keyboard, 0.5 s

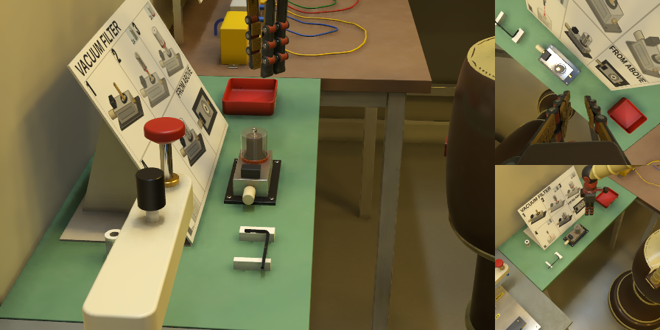R 22 441 1285, 0 100 0, -64 0 77, 31. Camera 616, 0 44 90, 100 1 0

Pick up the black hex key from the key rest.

> d1 f15 s44 q16 x17
